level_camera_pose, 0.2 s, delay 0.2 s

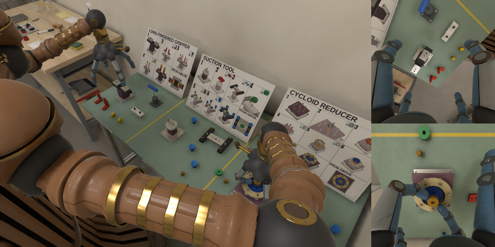R 229 814 434, 0 100 0, 100 0 2, 38, tips 0 -29 162, 144 0 160, 0 29 163, -146 0 158. L -416 686 1018, 0 100 0, 59 0 -81, 195, tips 0 110 179, 110 0 179, 0 -110 179, -110 0 179. Base. Camera 900, -4 73 68, 100 6 0
R557704358500600500600500502038t500500500i500500500m500500500r500500500 L396671505500600500559500419195t500500500i500500500m500500500r500500500 B500500500

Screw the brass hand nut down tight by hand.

R557698358500600500600500502038i504500496
